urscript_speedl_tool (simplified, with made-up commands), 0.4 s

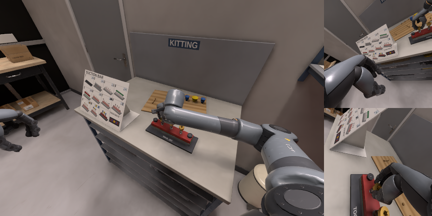R 1 459 479, 0 100 -1, -33 1 94, 18, tips 17 30 123, 25 64 124, 6 65 124, -13 42 57. L -404 285 210, 0 100 0, 0 0 -100, 32, tips 17 -22 124, 26 -71 124, 6 -71 124, -13 -40 67. Base. Head -17 38. Camera 1413, 0 62 78, 100 0 0

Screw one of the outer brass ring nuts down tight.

right: speedl(in_tool([-0.001, 0.004, -0.002, -0.02, 0.00, 1.89]), a=5)
right: rq_move(203)
right: set_thumb([-0.002, -0.038, 0.010])
right: set_index([0.000, 0.017, 0.004])
right: set_middle([0.000, 0.024, 0.007])
right: set_ring([0.000, 0.000, 0.000])
left: speedl(in_tool([0.000, 0.000, 0.000, 0.00, 0.00, 0.00]), a=5)
left: rq_move(170)
left: set_thumb([0.000, 0.000, 0.000])
left: set_index([0.000, 0.000, 0.000])
left: set_middle([0.000, 0.000, 0.000])
left: set_ring([0.000, 0.000, 0.000])
set_base([0.000, 0.000, 0.000])
set_head([0.00, 0.00])
